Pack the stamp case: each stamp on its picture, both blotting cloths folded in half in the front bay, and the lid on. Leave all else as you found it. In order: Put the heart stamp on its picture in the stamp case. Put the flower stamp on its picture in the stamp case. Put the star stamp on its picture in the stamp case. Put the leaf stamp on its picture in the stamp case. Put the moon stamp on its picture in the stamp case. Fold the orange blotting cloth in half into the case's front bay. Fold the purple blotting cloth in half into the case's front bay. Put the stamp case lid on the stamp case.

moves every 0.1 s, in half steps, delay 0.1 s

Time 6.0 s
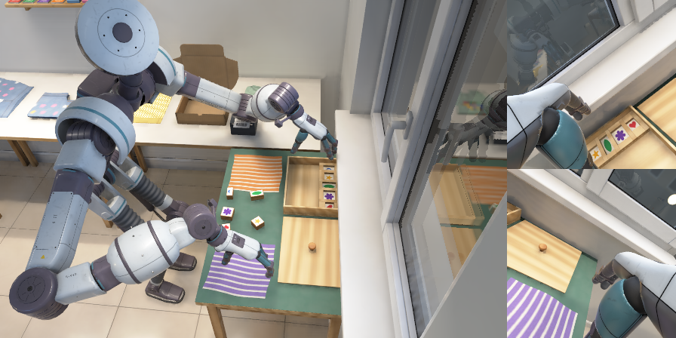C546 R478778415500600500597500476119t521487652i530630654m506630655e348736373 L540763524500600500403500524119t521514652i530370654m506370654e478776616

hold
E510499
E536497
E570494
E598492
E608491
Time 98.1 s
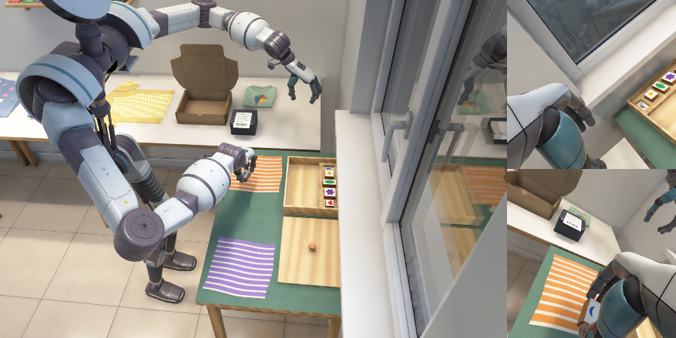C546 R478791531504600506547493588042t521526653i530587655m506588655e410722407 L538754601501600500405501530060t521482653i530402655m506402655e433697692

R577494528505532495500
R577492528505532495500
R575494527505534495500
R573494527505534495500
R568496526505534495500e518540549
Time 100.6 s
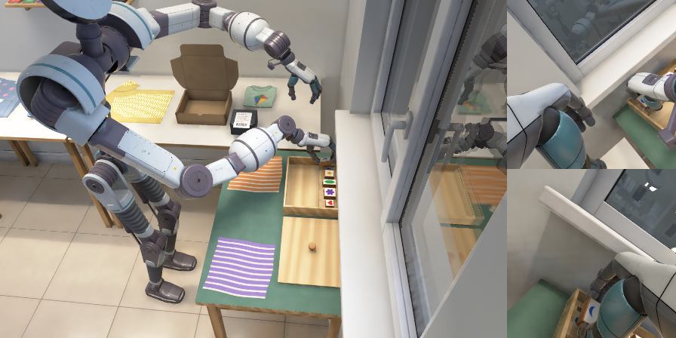C546 R561801553531595495594468487041t522526653i530587655m506588655e433749481 L539754601501600500405501530060t521482653i530402655m506402655e433697692

R506508499
hold
hold
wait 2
R500500498
R500500498498498500500
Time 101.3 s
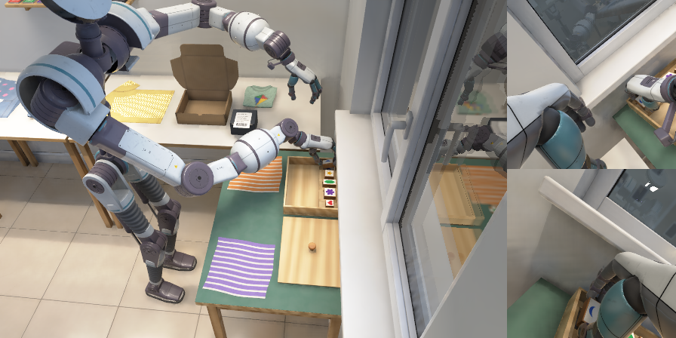C546 R562802553532595495594468488041t522526653i530587655m506588655e433749481 L538754601501600500405501530060t521482653i530402655m506402655e433697692

R500502498
R500502498
R500506498
R502506500
R500506500
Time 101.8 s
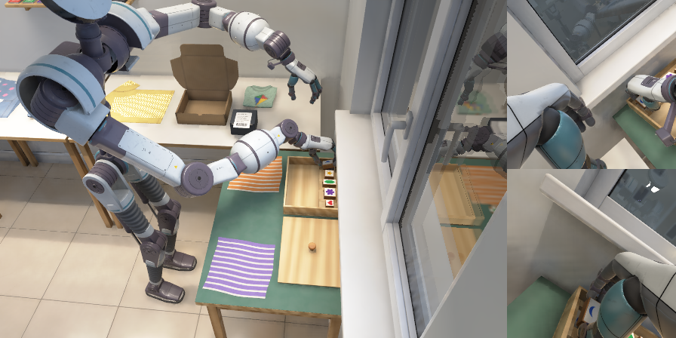C546 R562803552532595495594468489041t522526653i530587655m506588655e433749481 L538754601501600500405501530060t521482653i530402655m506402655e433697692

R500504498
R500504498
hold
Rt499510498m500496498
hold
hold
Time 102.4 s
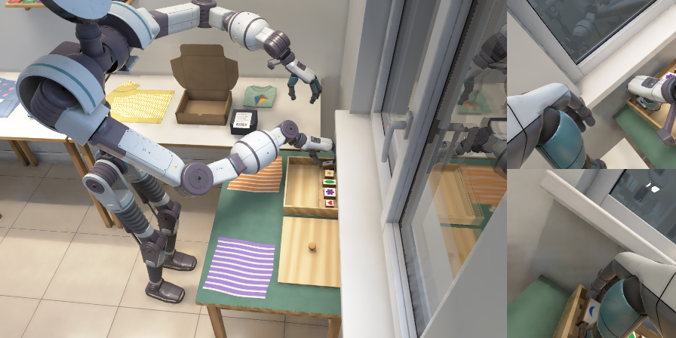C546 R562804552532595495594468489041t522526653i530587655m506588654e433749481 L538754601501600500405501530060t521482653i530402655m506402655e433697692

hold
R498502500
hold
R500504502
hold
R500500500
R500500498
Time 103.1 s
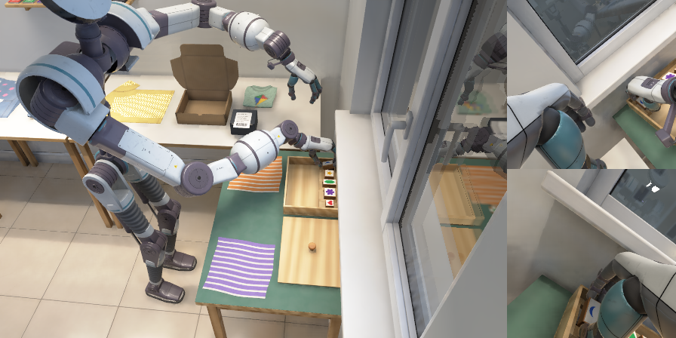C546 R562804552532595495594468489041t521526653i530587655m506588654e433749482 L538754601501600500405501530060t521482653i530402655m506402655e433697692

hold
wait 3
Rt501508499i500494499m500496499
Rt500503500i500498500m500499500
Rt500499500i500501500m500501500
hold
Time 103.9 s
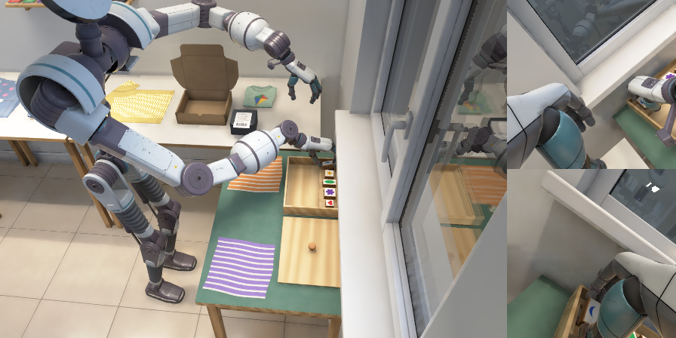C546 R562804552532595495594468489042t521525653i530588655m506588654e433749481 L538754601501600500405501530060t521482653i530402655m506402655e433697692

Rt500499500i500501500m500501500
Rt500499500m500501500
Rt500496500i500502500m500503500
Rt500494500i500504500m500504500
Rt500493500
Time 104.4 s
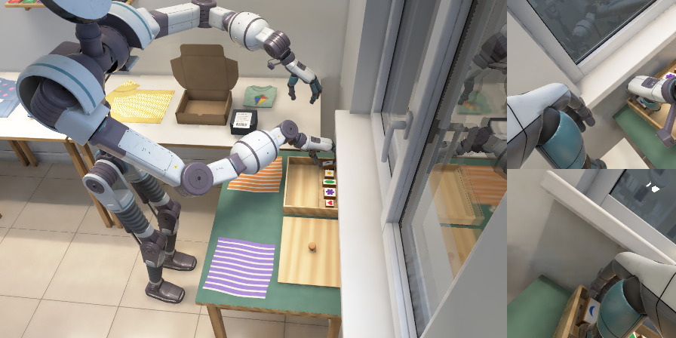C546 R562804552532595495594468489046t521524653i530591655m506591654e433749481 L538754601501600500405501530060t521482653i530402655m506402655e433697692

hold
Rt499494500
Rt500498501i500501500
Rt500502501m500501500
Rt500504500
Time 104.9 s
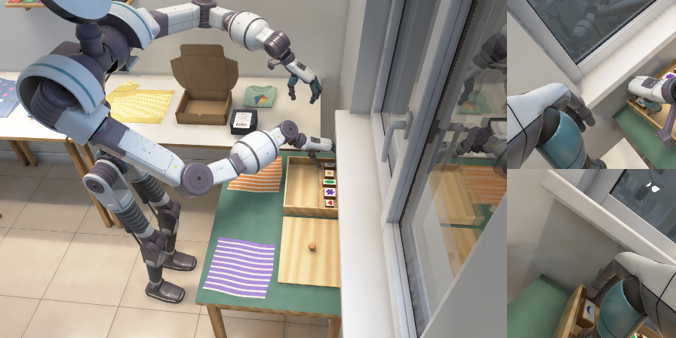C546 R562804552532595495594468489056t521518653i530594655m506594655e433749481 L539754601501600500405501530060t521482653i530402655m506402655e433697692

hold
hold
R494488501500500498500
R488478501500500494500
R477468499
R468464496502500500500
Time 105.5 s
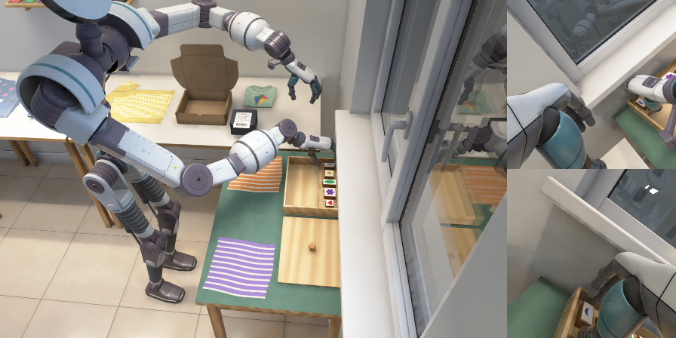C546 R560801552534594495593465489053t521521653i530594655m506595655e431750478 L539754601501600500405501530060t521482653i530402655m506402655e433697692

R458456490501498504500
R452456483502498508500
R447464476500498510500e485502446
R443472471500498510500e484500444
R445482468500498510500
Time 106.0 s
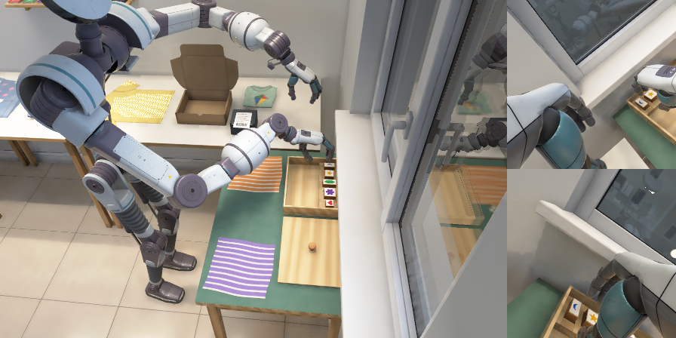C546 R548791549530595496595469490053t521521653i530594655m506595655e427752466 L538754601501600500405501530060t521482653i530402655m506402655e433697692

R451488469500498510500
R463496474500498508500
R472500480500500506500
R485500491501500504500
hold
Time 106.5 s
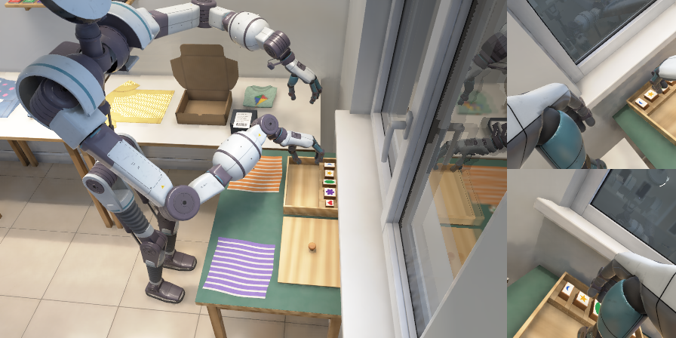C546 R538789542525597497596475490053t521521653i530594655m506595655e423753458 L538754601501600500405501530060t521482653i530402655m506402655e433697692

hold
hold
R490500494500500502500t500503501i500497500m500497500 L489510497t500496500i500504500m500504500
R479500489501498504500t500502500i500497499m500499500 L476520494500498500500t500495500i500505500m500505500
R465502482500498506500t501506500i500494499m500498500 L461530491t500495500i500505500m500505500
